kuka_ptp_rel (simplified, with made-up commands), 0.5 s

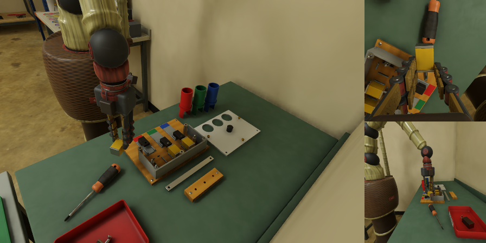R joints -5 17 37 91 -1 35 48, 572 49 127, -1 -1 -100, -66 -75 2, 29. Torso joints 300. Base. Camera 1033 9 581, -68 36 -64, 40 91 9

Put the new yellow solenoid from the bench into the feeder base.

PTP_REL {A1 -8.32, A2 4.82, A3 -1.38, A4 -5.20, A5 0.75, A6 1.48, A7 -40.30}
GRIP(20.3)
